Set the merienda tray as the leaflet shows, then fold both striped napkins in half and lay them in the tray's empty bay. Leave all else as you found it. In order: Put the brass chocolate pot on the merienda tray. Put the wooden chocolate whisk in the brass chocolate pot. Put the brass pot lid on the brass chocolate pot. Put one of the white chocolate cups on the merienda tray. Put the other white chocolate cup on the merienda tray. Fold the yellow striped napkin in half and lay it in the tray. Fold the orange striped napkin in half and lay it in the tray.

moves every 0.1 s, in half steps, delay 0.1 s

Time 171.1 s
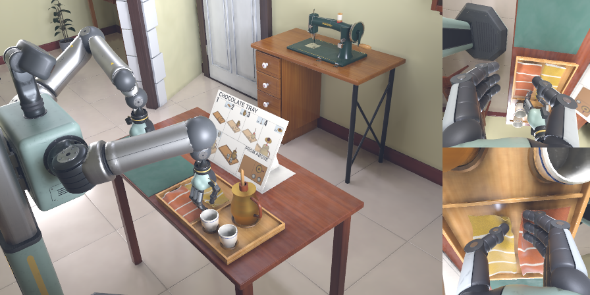C532 R464771586500600500420500440025t500478645i523520647m500521646r477520647e470658523 L411727608500600500579500562057t500538645i523463647m500464647r477464647e367632663

Rt500506498i500497499m500497499r500496499
R498500501t500501500i500499500m500500501r500499500
Rt500504499i500498500m500498500r500497500
Rt500499500i500500501r500501500
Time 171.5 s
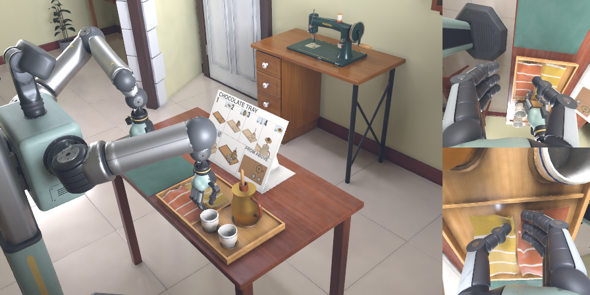C532 R464771586500600500420500440018t500483644i523517646m500518646r477516646e470658523 L411727608500600500579500562057t500538645i523463647m500464647r477464647e367632663

Rt500499501m500499500
R499496498t500497501i500501500m500501500r500503500
R497484499i500501500
R497468499
R496450500t500496500i500503500m500503500r500503500e495470493
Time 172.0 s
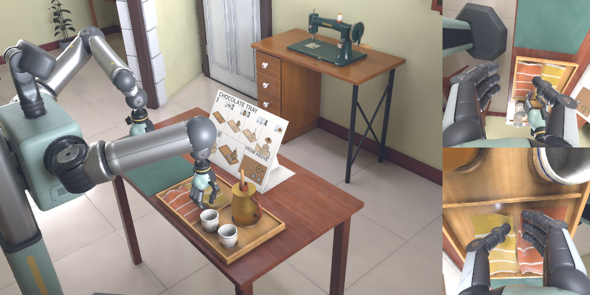C532 R464770586500600500420500440019t500481645i523518647m500518647r477518647e470658523 L412727608500600500579500562057t500538645i523463647m500464647r477464647e367632663

R489438498t500498500i500501500m500501500r500501500e494462490
R473432496t500496500i500504500m500504500r500504500e493462488
R455434494t500499500i500501500m500501500r500501500e492464490
R441434493500498500500t500496500i500504500m500504500r500504500e489462494
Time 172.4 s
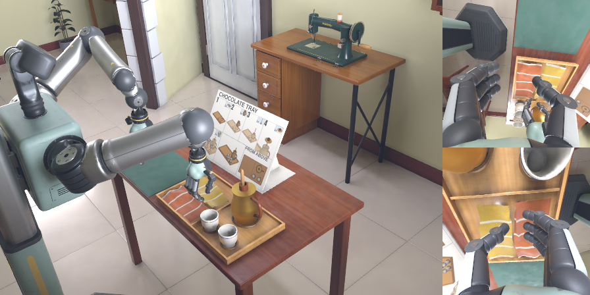C532 R460756585500600500420500440025t500478645i523520647m500521647r477521647e469650520 L411727608500600500579500562057t500538645i523463647m500464647r477464647e367632663

R432434490499496503500t500499500i500501500m500501500r500501500e487460494
R427434490499496503500t500496500i500504500m500504500r500504500
R427434488t500499500i500501500m500501500r500501500
R429438489498496501500t500496500i500504500m500504500r500504500
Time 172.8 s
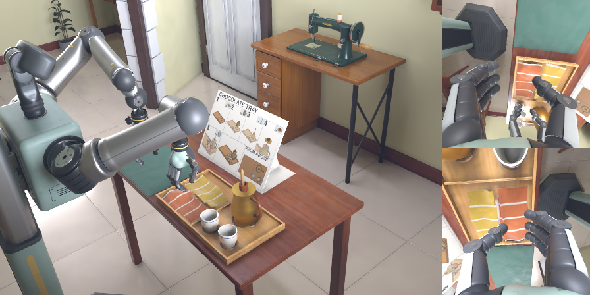C532 R446741583499600500422500438030t500475645i523523647m500523647r477524647e466641517 L411727608500600500579500562057t500538645i523463647m500464647r477464647e367632663

R434442489497496503500t500499500i500501500m500501500r500501500
R446454493t500496500i500504500m500504500r500503500
R464470495t500493500i500506500m500506500r500506500
R481484496t500492500i500508500m500507500r500507500
